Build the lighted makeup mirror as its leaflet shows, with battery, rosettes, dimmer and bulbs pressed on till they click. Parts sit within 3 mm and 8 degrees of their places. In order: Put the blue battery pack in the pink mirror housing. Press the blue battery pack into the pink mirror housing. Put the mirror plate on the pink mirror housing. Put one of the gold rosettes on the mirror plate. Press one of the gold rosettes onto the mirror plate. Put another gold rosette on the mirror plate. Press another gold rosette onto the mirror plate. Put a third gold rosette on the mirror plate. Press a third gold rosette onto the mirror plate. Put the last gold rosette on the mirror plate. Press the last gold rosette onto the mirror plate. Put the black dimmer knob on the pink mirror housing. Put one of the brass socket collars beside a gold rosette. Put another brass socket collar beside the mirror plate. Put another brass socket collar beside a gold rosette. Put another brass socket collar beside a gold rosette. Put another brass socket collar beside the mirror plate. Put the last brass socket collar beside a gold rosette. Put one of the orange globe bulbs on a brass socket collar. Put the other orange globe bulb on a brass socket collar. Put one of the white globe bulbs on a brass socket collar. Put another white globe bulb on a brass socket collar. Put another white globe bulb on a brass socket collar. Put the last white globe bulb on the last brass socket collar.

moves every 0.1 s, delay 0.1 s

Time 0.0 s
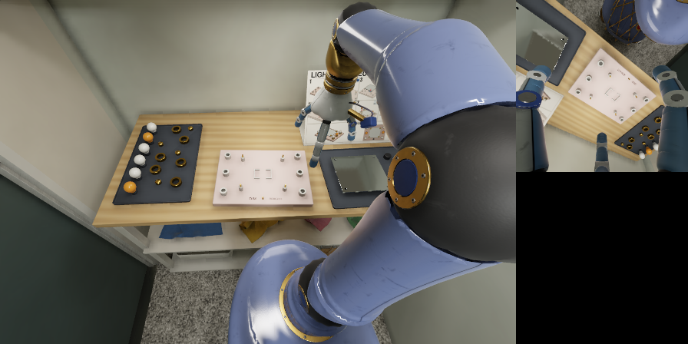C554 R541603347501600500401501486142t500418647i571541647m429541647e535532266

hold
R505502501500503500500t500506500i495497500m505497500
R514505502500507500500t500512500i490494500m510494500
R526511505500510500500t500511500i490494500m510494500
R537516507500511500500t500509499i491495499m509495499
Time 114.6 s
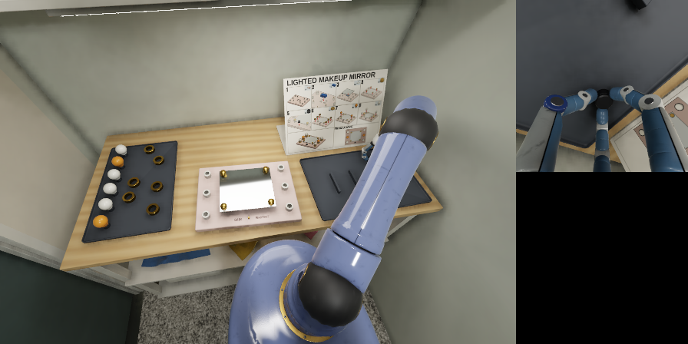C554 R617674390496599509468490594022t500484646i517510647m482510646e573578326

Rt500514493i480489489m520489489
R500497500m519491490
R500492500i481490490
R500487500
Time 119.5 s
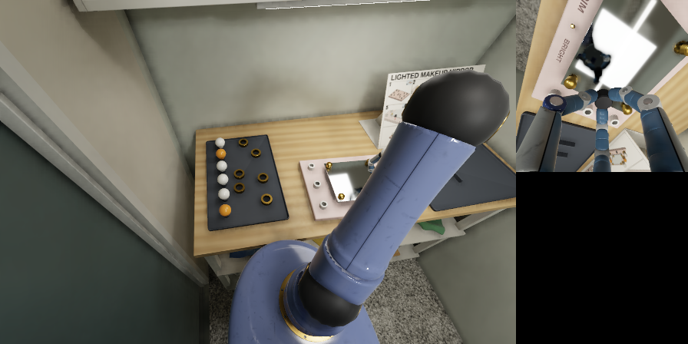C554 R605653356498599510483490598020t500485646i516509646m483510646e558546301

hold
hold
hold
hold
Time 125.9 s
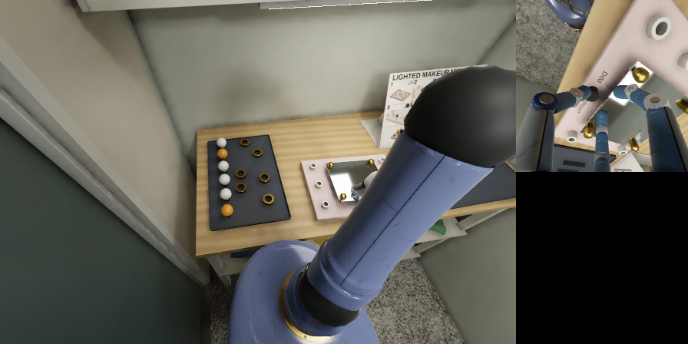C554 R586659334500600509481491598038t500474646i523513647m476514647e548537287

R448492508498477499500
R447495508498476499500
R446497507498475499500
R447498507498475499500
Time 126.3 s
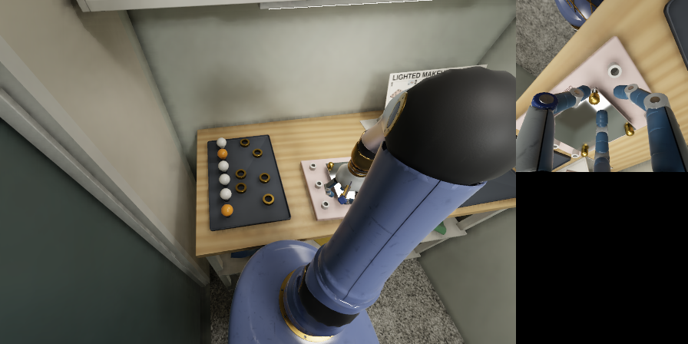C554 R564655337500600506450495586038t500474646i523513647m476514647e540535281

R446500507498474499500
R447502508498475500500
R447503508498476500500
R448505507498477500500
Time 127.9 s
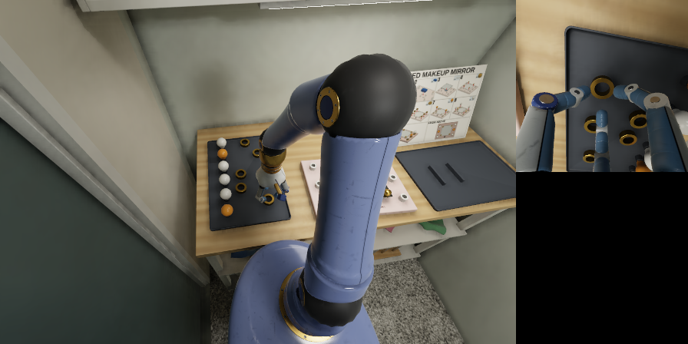C554 R510666345500600499402500520038t500473647i523514647m476514647e528540298

hold
hold
hold
hold
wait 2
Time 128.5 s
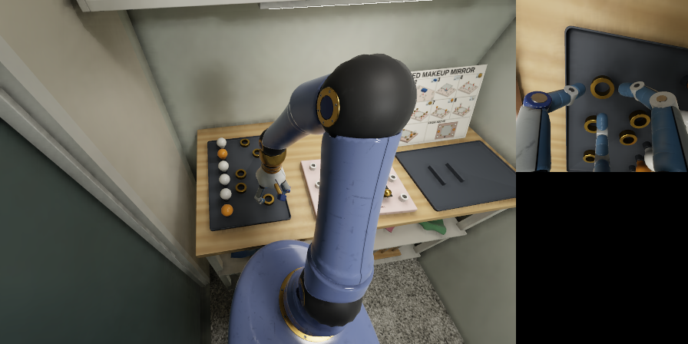C554 R510666345500600499402500520053t500466647i530517647m471517647e529540298

R500508500500499500500
R500517499
R500520499
R500518500
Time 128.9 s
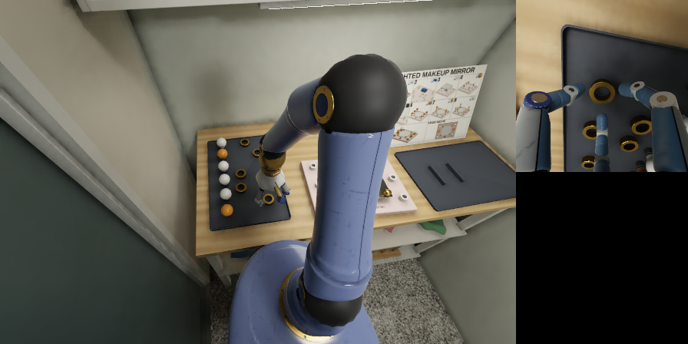C554 R510671345500600499402500519053t500466647i530517647m470517647e528541300

R500510500
R500503500
R500500500
hold
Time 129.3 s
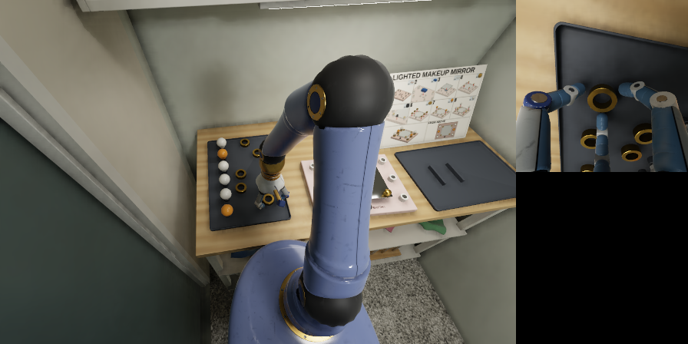C554 R510674345500600499402500519053t500466647i530517647m471517647e527543304

Rt500503500i497498500m503498500
Rt500505500i496497500m505497500
Rt500505500i496497500
Rt500505500i495498500m505497500
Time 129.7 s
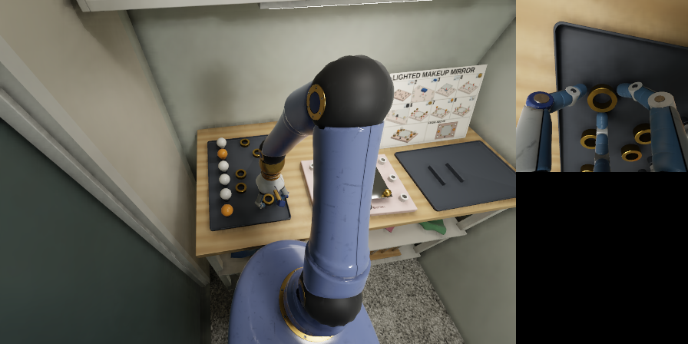C554 R510674345500600499402500519046t500469646i527515647m474516647e527543304

Rt500505500i495498500m505497500
Rt500505500i495498500m505497500
Rt500501500i499499500m502499499
Rt500506498i492495497m509495496
Rt500511495i485491493m516490492
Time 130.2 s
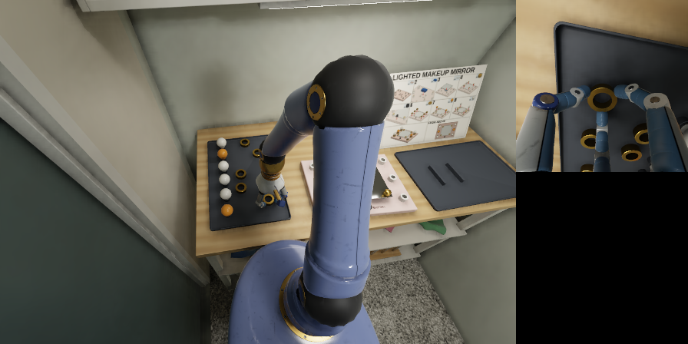C554 R510674345500600499402500519038t500473647i524514647m477514648e527543304

Rt500515493i480489490m520488490
hold
hold
R500499500
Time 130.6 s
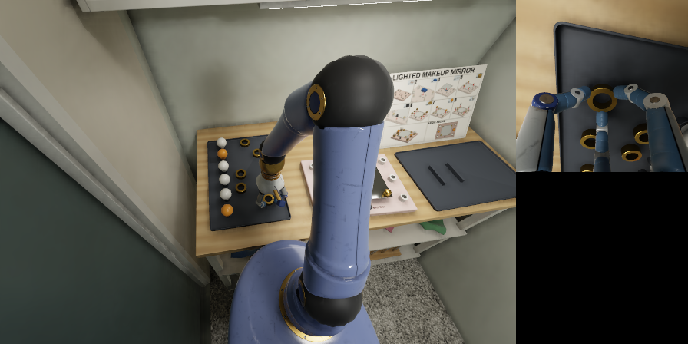C554 R510674345500600499402500519035t500475646i522513646m478513646e527543304

R500494500
R500489500
R500485500
R500484500
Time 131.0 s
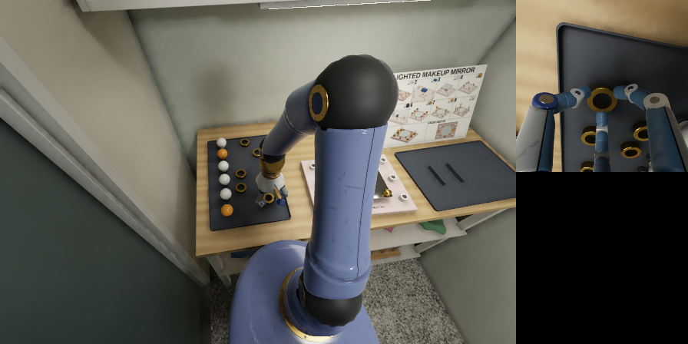C554 R510672345500600500402500519035t500475646i522513646m478513646e528542302

R500490500
hold
R500500500
hold
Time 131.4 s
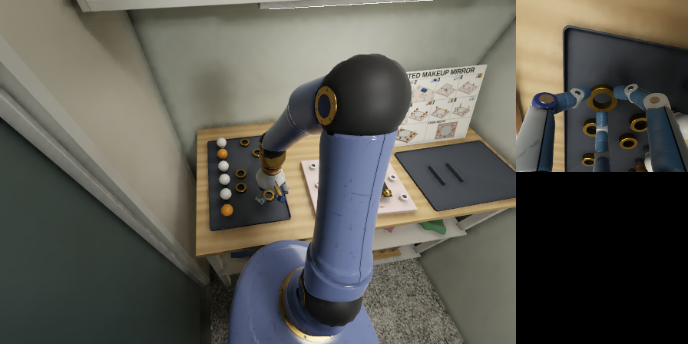C554 R510668345500600500402500519035t500475646i522513646m478513646e528541299

R501499500
R508495503
R518490506500499500500
R530485510
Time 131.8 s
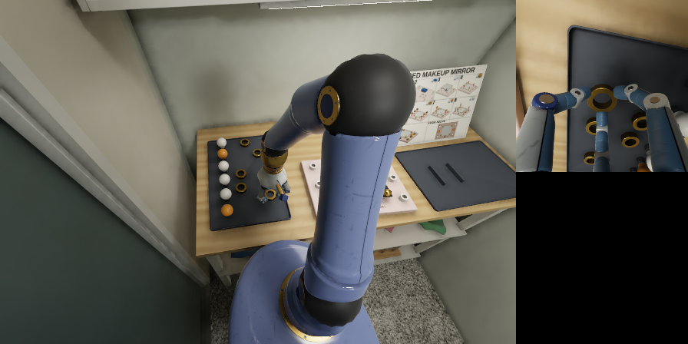C554 R512666346500600500402500519035t500475646i522513646m478513646e529540298

R539480514500499500500
R546477517500498499500
R549477517
R550480518500499500500
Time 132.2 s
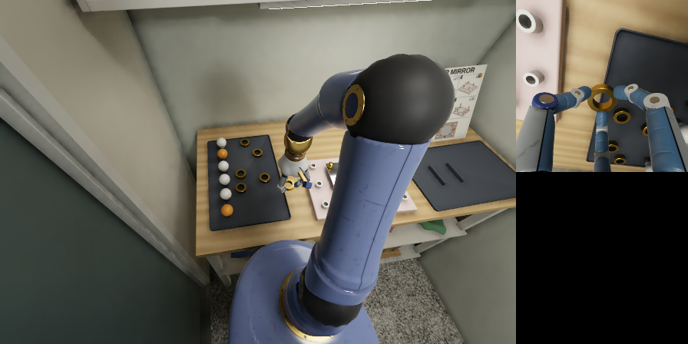C554 R530658352500600500401500516035t500475646i522513646m478513646e535538294

R551484519500498500500
R553489519500498499500
R553492519
R554496519500499499500
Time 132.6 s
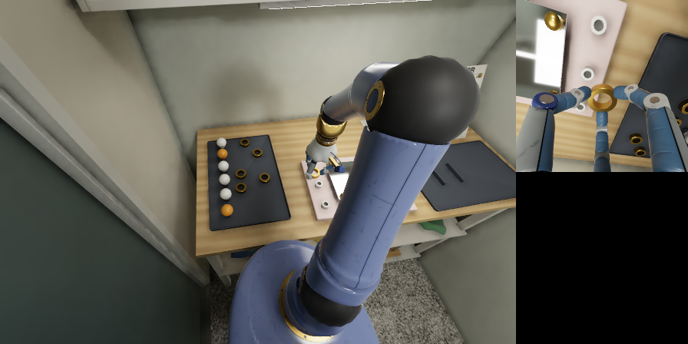C554 R551652359500600499401500514035t500475646i522513646m478513646e542539295

R555499520500498499500
R554500519501498499500
R554500519501498499500i482488491m519490491
R554501519501498499500
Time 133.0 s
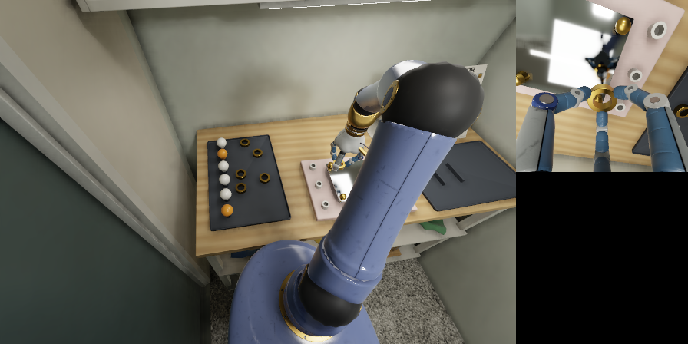C554 R575651367500600499401500512035t500475646i522513646m478513646e551544302

R554502520
R553503520501499499500
R553505519501498499500
R553507519
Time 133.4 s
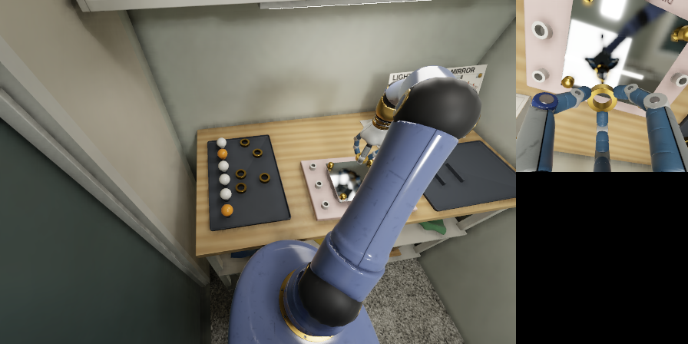C554 R598652375500600499400500509035t500475646i523513646m479513646e562553310

R553509519500499500500
R550512519501499500500
R546515517501499499500
R529518511
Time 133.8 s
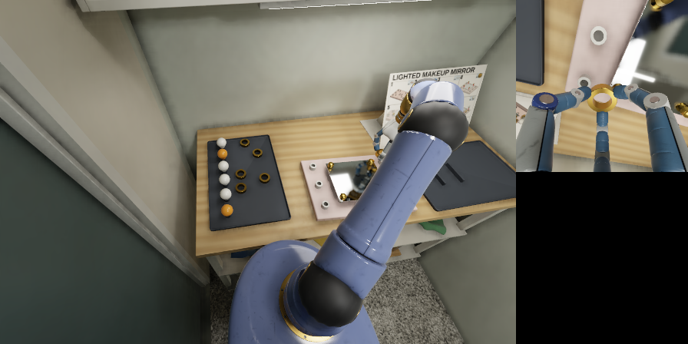C554 R620656383499600499400500507035t500475646i523513646m479513646e575568318

R512519506
R502513502
hold
R500500501
